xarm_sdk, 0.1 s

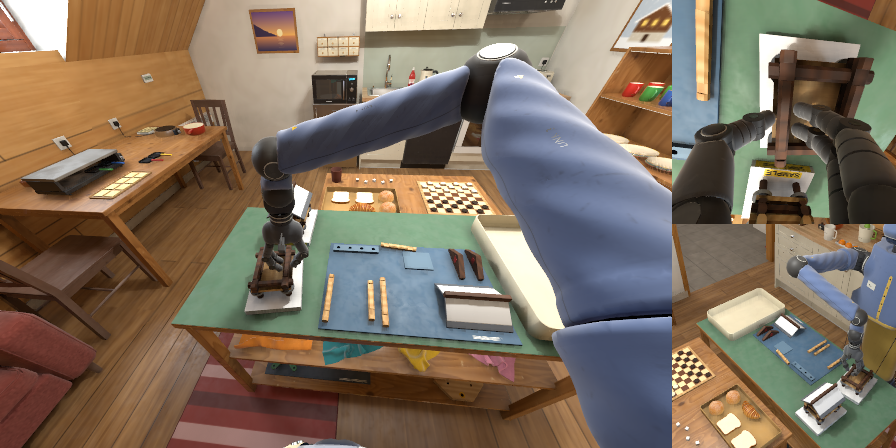R 598 162 924, -1 9 -100, -13 99 9, 22, tips 0 -23 177, 15 22 178, -15 21 178. Base. Camera 142 -28 1479, 76 5 -65, 4 -100 -2
arm.set_servo_cartesian([598.1, 162.3, 924.2, 175.0, 0.2, -172.4])
arm.set_gripper_position(123)
arm.move_thumb(0.0, -23.0, 176.7)
arm.move_index(15.2, 21.5, 178.1)
arm.move_middle(-15.2, 21.4, 178.1)
base.move(0.0, 0.0, 0.0)

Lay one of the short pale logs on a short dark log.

arm.set_servo_cartesian([597.5, 162.3, 926.9, 175.0, 0.2, -172.4])
arm.set_gripper_position(124)
arm.move_thumb(0.0, -22.8, 176.6)
arm.move_index(15.2, 21.7, 178.0)
arm.move_middle(-15.2, 21.0, 178.0)
